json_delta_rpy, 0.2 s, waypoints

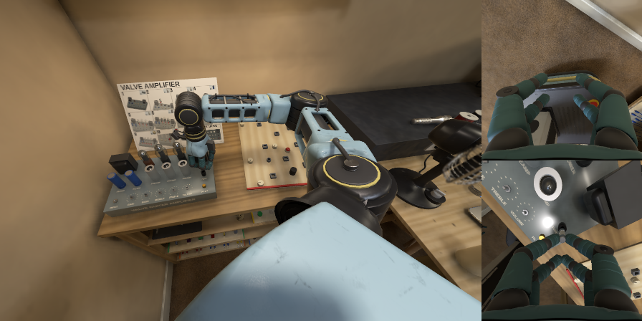R 443 -230 949, 0 0 -100, 41 -91 0, 5, tips 19 -9 131, 19 12 131, -19 6 130, -19 -6 130. L 51 316 418, -10 0 -99, 98 -17 -10, 40, tips 19 28 131, 19 -28 131, -19 -28 131, -19 27 131. Base. Head -47 50. Camera 105 -56 1398, 44 -47 -77, -73 -68 0

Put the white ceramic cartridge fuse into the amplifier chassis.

{"right": {"position": {"x": 0.0, "y": 0.0, "z": -6.1}, "rotation": {"roll": 0.1, "pitch": -0.2, "yaw": 0.0}, "grip": 0.00, "thumb": {"thumb_x": 0.0, "thumb_y": 6.2, "thumb_z": -2.4}, "index": {"index_x": 0.0, "index_y": -9.7, "index_z": -3.5}, "middle": {"middle_x": 0.0, "middle_y": -6.0, "middle_z": -2.8}, "ring": {"ring_x": 0.0, "ring_y": 6.0, "ring_z": -2.8}}, "left": {"position": {"x": -0.1, "y": -0.2, "z": 0.1}, "thumb": {"thumb_x": 0.0, "thumb_y": 0.1, "thumb_z": 0.0}, "index": {"index_x": 0.0, "index_y": 0.4, "index_z": 0.3}, "middle": {"middle_x": 0.0, "middle_y": -0.5, "middle_z": 0.3}, "ring": {"ring_x": 0.0, "ring_y": 0.6, "ring_z": 0.2}}, "base": {"forward": -0.2, "left": -0.1, "turn_left": 0.0}}
